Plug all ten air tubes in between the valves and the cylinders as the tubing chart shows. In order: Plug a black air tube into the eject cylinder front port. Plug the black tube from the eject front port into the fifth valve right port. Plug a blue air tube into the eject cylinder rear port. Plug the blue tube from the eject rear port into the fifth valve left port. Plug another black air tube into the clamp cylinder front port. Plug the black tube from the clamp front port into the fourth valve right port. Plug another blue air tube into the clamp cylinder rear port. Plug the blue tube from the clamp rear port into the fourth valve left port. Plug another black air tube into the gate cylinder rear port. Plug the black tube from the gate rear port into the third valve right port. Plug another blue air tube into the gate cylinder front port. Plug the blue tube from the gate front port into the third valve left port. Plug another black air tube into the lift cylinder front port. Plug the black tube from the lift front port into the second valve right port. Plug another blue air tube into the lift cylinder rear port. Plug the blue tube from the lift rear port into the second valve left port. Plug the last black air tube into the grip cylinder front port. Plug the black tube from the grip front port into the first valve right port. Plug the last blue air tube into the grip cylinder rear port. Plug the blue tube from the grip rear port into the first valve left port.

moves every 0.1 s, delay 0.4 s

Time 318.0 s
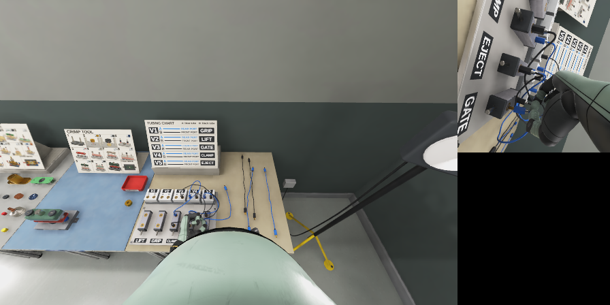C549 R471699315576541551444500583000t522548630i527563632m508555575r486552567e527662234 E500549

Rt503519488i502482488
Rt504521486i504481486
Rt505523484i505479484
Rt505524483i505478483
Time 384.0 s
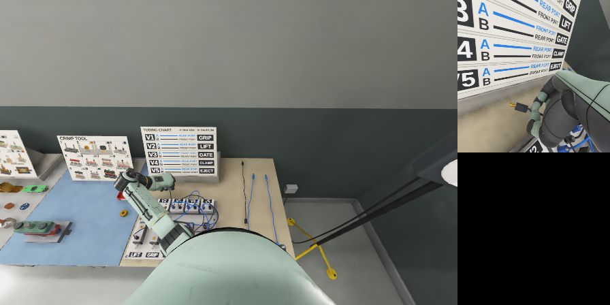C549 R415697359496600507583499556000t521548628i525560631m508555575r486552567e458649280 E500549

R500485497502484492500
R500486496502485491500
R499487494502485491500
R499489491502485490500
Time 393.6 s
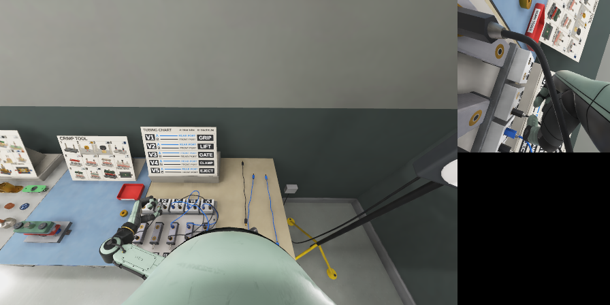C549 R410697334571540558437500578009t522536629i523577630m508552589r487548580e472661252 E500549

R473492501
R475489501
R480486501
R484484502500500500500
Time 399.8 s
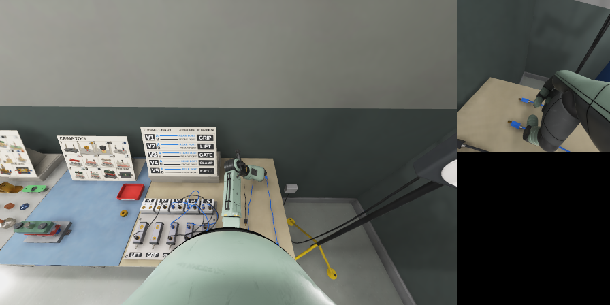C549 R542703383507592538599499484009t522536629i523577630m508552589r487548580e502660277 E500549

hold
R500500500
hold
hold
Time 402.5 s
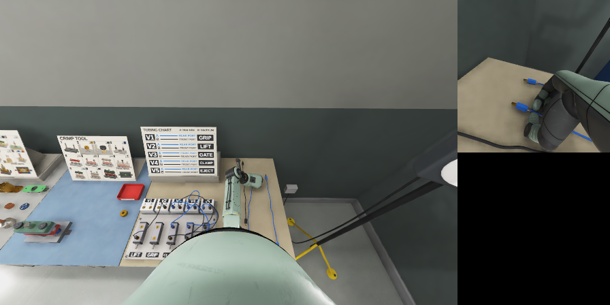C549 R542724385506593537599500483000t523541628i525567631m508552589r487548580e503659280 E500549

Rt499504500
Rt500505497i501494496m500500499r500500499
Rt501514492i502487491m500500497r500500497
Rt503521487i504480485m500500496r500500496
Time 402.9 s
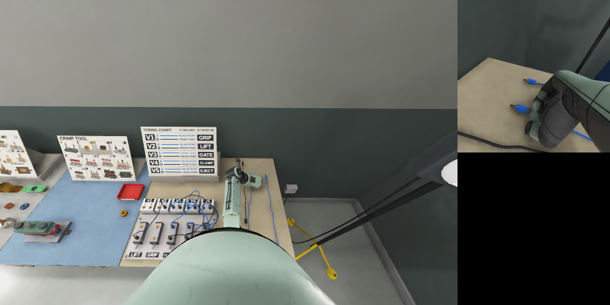C549 R542724385506593537599500483000t523545629i525563631m508552589r487548580e503659280 E500549

Rt503522487i504479485m500500496
Rt502519489i503482488m500500496r500500496
Rt502515492i503486491m500500496
R500500500t501511495i502489494m500500496r500500497
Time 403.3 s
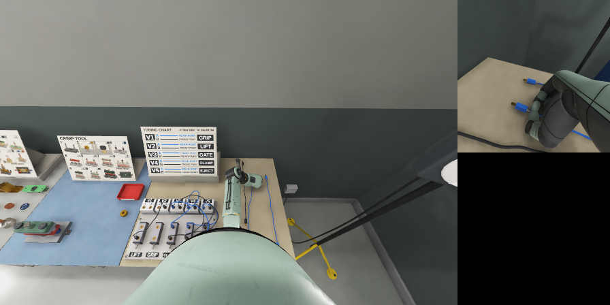C549 R542724385506593537599500483000t523546628i526562630m508553588r487548578e503659280 E500549

R500499500500499500500t500508496i501492495m500500496r500501497
R500497500t500507497i501493496m500500496r500501497
R500493501t500506497m500501497
R500488501501499500500t500505498i501495497m500501500r500502499
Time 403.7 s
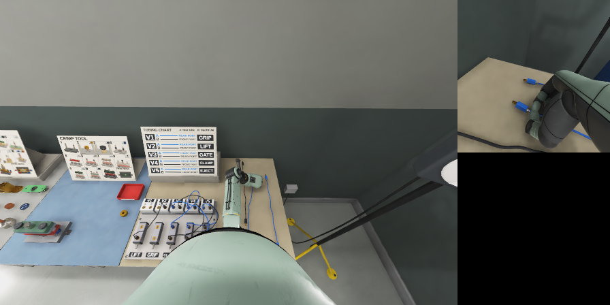C549 R542724385506593537599500483000t523546628i525561630m508553582r487548574e503659280 E500549

R500484502502498499500t500506497m500500502r500501500
R501480502502497499500i501494496
R501476503502496498500t500507497i501493496
R501472504502496498500i502492495
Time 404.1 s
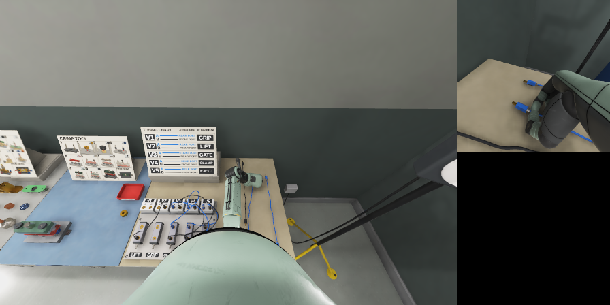C549 R542722385506593537599500484000t523546629i525562631m508553578r487549571e503659279 E500549

R500467506503495498500t501508496m500500499
R500462506503494497500t501509496i502491495
R500458506502494497500
R500454506503494496500t500509495i500491494r500501499
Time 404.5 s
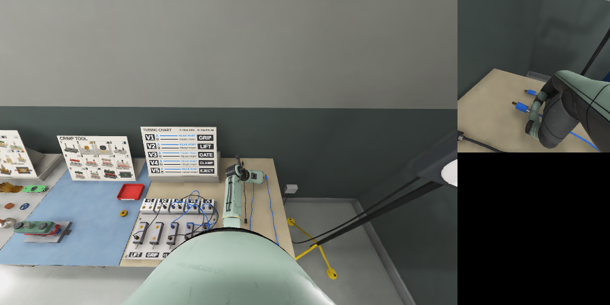C549 R542712386506591540599498490000t523546629i525562631m508553580r487550571e503660277 E500549

R499451505503493495500t500510495i500490494
R498450504503492495500
R498450502503492495500i502490494m500500501r500499501
R497452499502492494500t501511494i502489493
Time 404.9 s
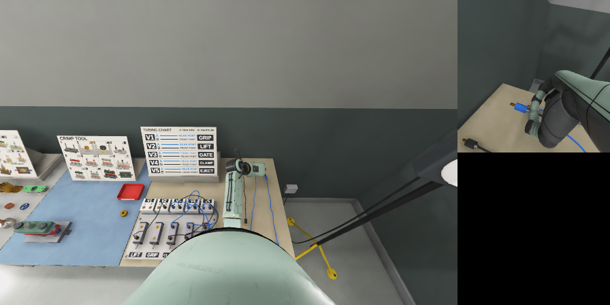C549 R543694389506589544600494498000t524546629i527562631m508553579r487550571e503660275 E500549

R496454495502492494500r500499502
R495457492502492494500m500500501
R494459489502492494500t500512493i500488492
R494461487501492493500t501513493
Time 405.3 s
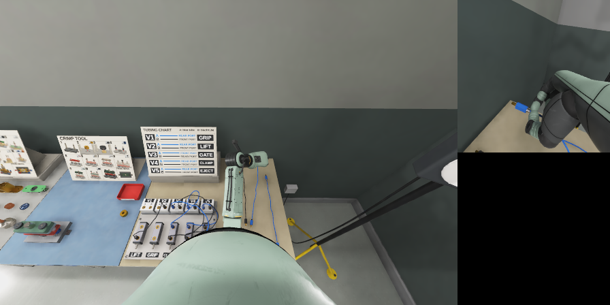C549 R542672390507587549599486510000t523546629i527562631m508553579r487550570e503660275 E500549

R494462486501493493500i501487491
R493464486501493494500t501513493
R492466485501493494500t501514492i502486490r500500499
R489470484501492493500m500500499
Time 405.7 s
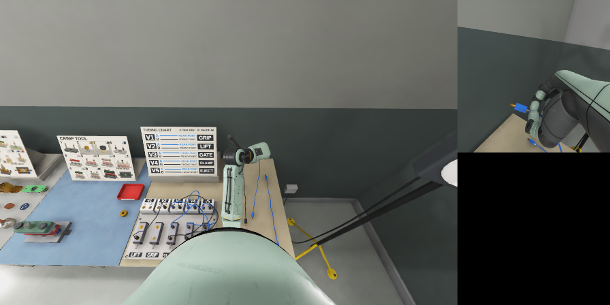C549 R539653386509585552595476521000t523547628i527562631m508553581r487550572e503661275 E500549

R486474484500492493500t501511495i502489493
R484477485499492494500t501511495i502489493m499500500
R482481488499491494500t501512494i502488492m500500501r500500501
R478484491498490493500
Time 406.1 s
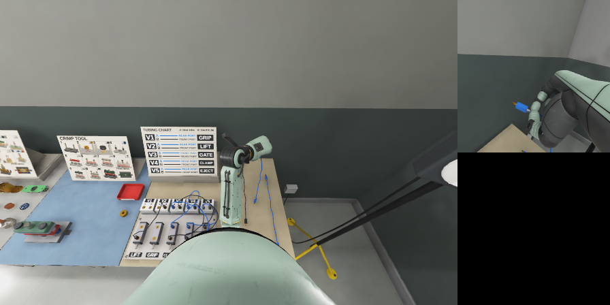C549 R536637379512583554589466531000t523548628i525561630m508553581r487550571e502661273 E500549

R476486493497490493500t501513493i502487491
R472487494497489493500
R469490495497488493500t502514492i503486490m500500499r500500499
R465493495496487493500
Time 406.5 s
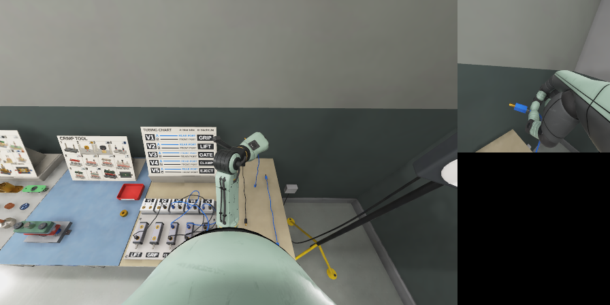C549 R529627373513582555580458543000t523547629i526561631m508553581r487550571e500662272 E500549

R462496495495486493500t502515491i503485489
R460499495495485493500t502516491m500500499r500501499
R458501495495485492500i503484489
R456502496494485492500t502517490i503484488
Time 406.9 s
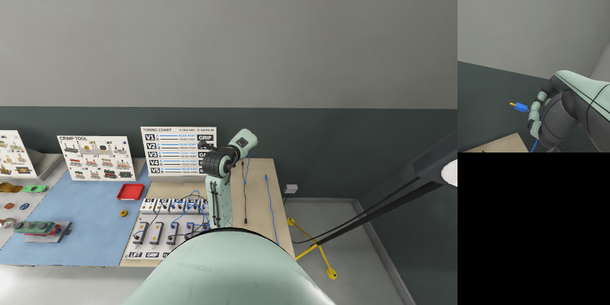C549 R515622371514583554566452558000t523547629i525561631m508553580r487550571e498661272 E500549

R456502497494485491500i503483488
R456502498494485491500t502518489m500501499r500500499
R456501499494484491500i504482487
R456501500495485491500t502519489
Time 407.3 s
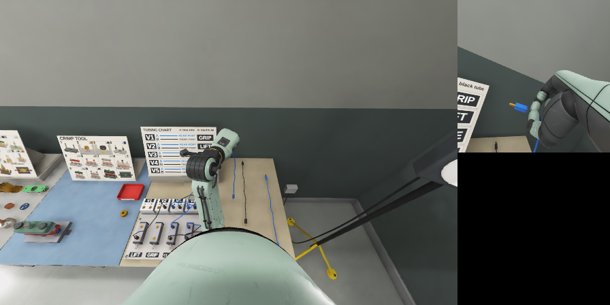C549 R497622368513586550545450574000t523547629i526561631m508553579r487551570e493661271 E500549

R457501501495485491500i504481486m500500499
R457502502494485491500t503519488r500500499
R457501503495486490500t503520487i505480485m500500498r500501499
R457501503495487490500
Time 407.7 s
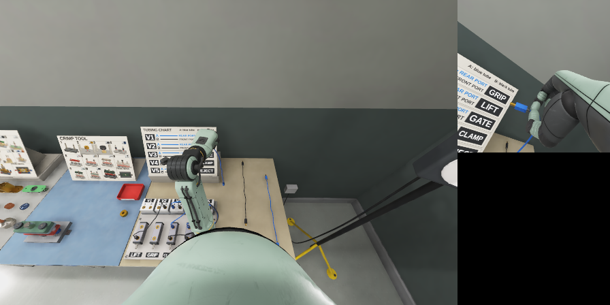C549 R478622367515588545519452586000t523547629i525561631m508554578r487551569e487660273 E500549

R458501503494487490500t502519488i504481486r500501499
R459501504495487489500t503521487i505480485
R459501504495487489500t503522486i505479484
R459501504494487489500
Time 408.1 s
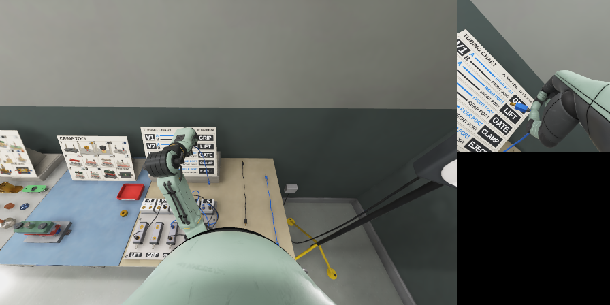C549 R458623368520588542492459591000t523548628i525561631m508554577r487551569e479657277 E500549

R461501505494488489500
R463501505495489490500
R467501504495490490500m500500499
R471501503496491491500
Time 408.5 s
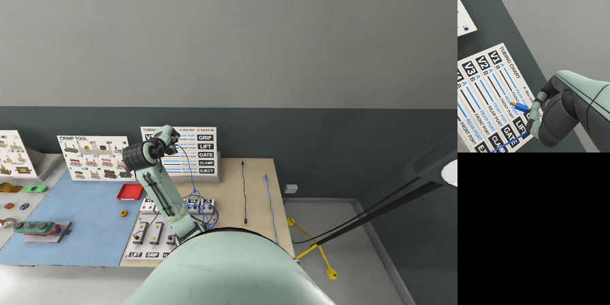C549 R440624370528588539468470590000t523548628i525561631m508554576r487552568e470652283 E500549

R474500502496492492500
R477500502496493493500
R480501502497494494500
R484501501498495496500t503520487i505480485r500500499
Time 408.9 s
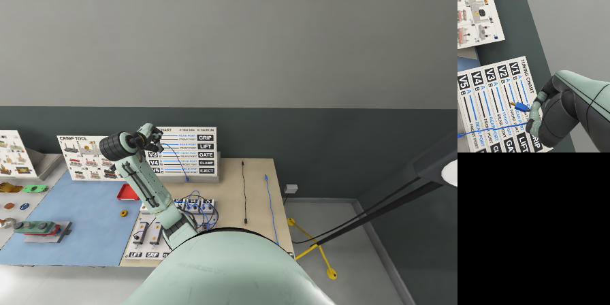C549 R425624372537585537450485585000t523548628i525561631m508554576r487552568e460646288 E500549

R488500501498496497500t502518489i504482487
R492500500498497497500t502516490i504484488
R495500500499498498500t501512493i503487491m500501499
Rt501510495i502489493
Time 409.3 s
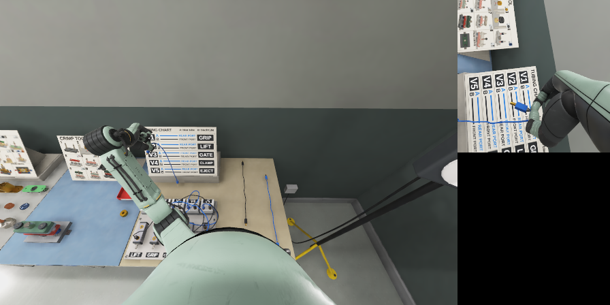C549 R415625373543583536441496581000t523548628i525561631m508554575r487552568e453640290 E500549

hold
R500499500m500500501
hold
R500500500
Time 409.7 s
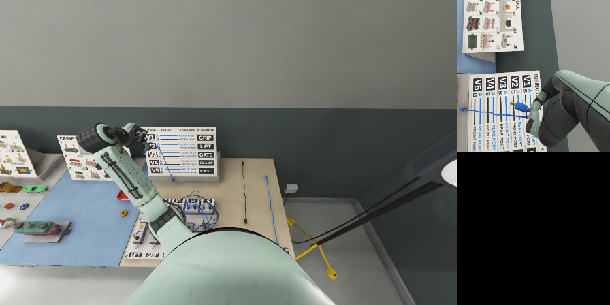C549 R412625373545582536438500578000t523547629i525561631m508554575r487552567e450638291 E500549

hold
R500501499
R499502496
R497505491501501500500
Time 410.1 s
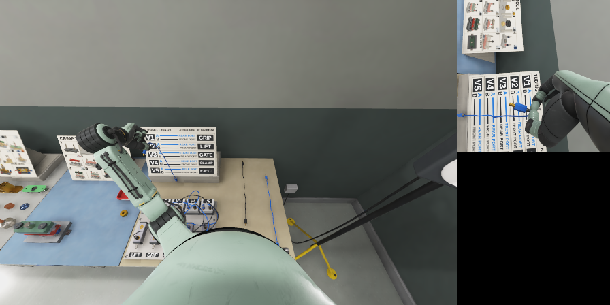C549 R412625373544582536438500578000t524547629i527561631m508555575r487552567e450638291 E500549

R494509485t500511494
R492513479502502500500
R490516473502502500500
R489519469502502499500i501488492
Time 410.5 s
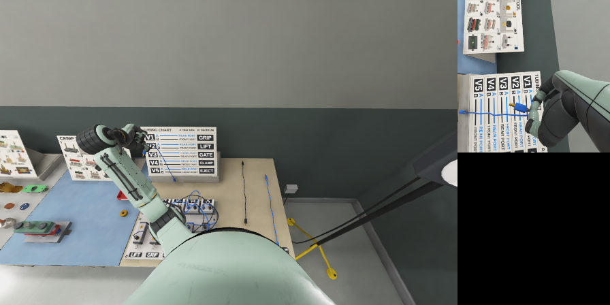C549 R411626372544582536438499578000t524547629i527561631m508555576r487552567e450639290 E500549

R488521466503502499500t501513492i502486490
R487523464503502498500t501516491i502484489
R487524463503502497500t502518489i504482487
R487527463503501497500t503520487i505481485
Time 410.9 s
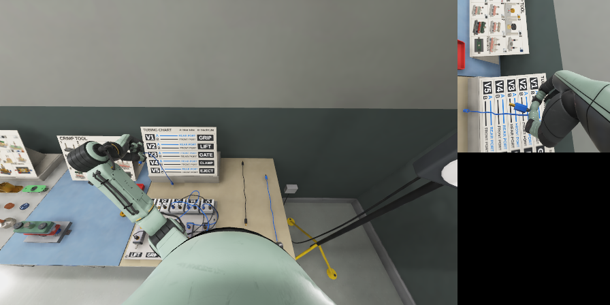C549 R407632362545581537440497580000t524547629i527561631m508555576r487552567e451643283 E500549

R488530465503501496500t503522486i505479484
R490532466504501494500
R490534469504501492500
R490536471504500491500
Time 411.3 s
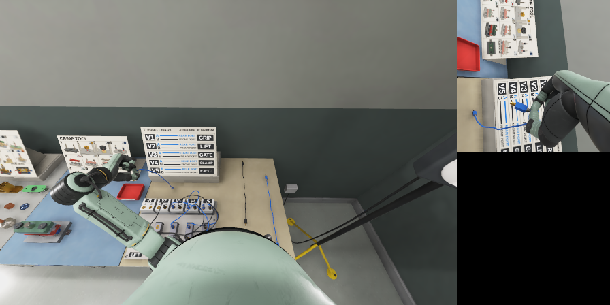C549 R402642346549578540442495581000t523547629i525561631m508555576r487552567e453649270 E500549

R490537473504500490500
R491539474505499488500
R491538475506498488500
R491537476507498488500
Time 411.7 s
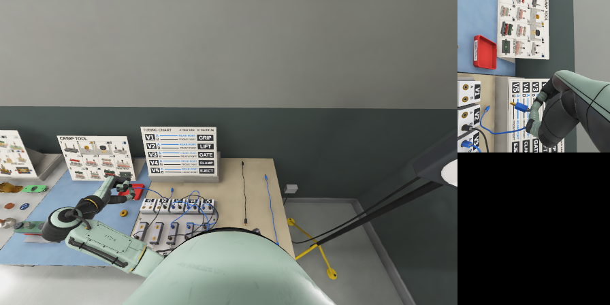C549 R397656331557570544443495582000t523548629i525561631m508555576r487552567e456654259 E500549

R491534478506497489500
R491531482505497492500
R494526488503498495500i505479483
R497520494501498497500
